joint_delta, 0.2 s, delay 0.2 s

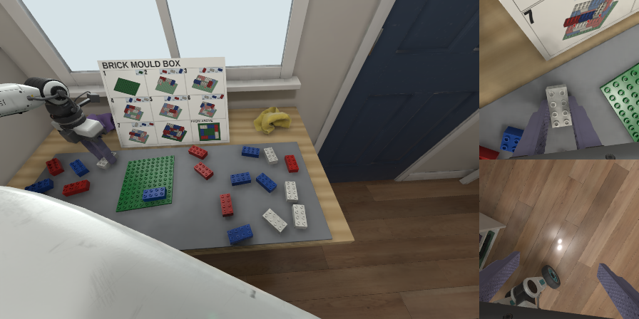R joints 88 108 -91 120 -91 87 -123, 271 -500 121, 0 0 -100, -71 -71 0, 128. L joints 73 90 -93 80 -87 71 -4, 346 618 27, 0 0 -100, 11 -99 0, 31. Torso joints 347. Base. Head 22 51. Camera 140 29 530, 58 24 -78, 38 -93 0

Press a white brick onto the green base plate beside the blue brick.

L512513518517493529509469 B500500500 E499500
